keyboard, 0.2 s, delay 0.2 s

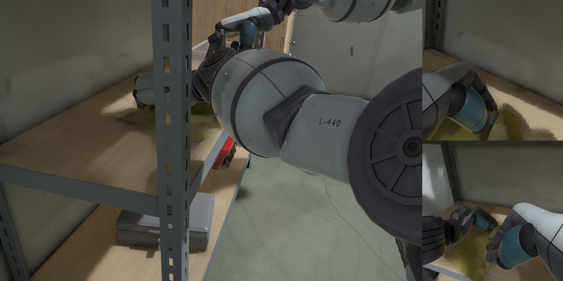R 45 193 744, -19 85 -49, -97 -7 25, 0, tips 21 50 154, 25 66 155, 9 56 78. L -132 278 751, -24 61 76, 97 6 25, 0, tips 22 -51 151, 25 -68 153, 9 -56 79. Camera 757, 2 45 89, 100 -4 0

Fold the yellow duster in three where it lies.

R> f3 w9 L> a3 r11 w13 i1 j1
